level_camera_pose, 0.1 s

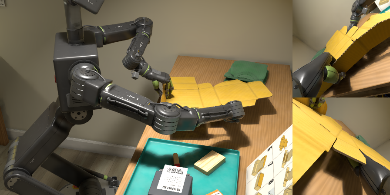R 306 918 1319, 1 98 21, 5 -21 98, 29, tips 55 104 74, 27 143 97, 4 153 102, -18 145 97, -40 124 84. L 72 842 1452, 24 97 -1, -97 24 7, 0, tips 15 -38 124, 19 -51 126, 4 -51 124, -13 -49 122, -28 -50 109. Base. Camera 1732, -1 50 86, 100 2 0
R577729580501598521505479598029t500500500i500500500m500500500r500500500l500500500 L518710613524597499403524507000t500500500i500500500m500500500r500500500l500500500 B500500500

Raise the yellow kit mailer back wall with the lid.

R577729580501598521505479598030i500500501l500501499 L516710613524597499403524506000t503475489i501517493m500503499r501505497
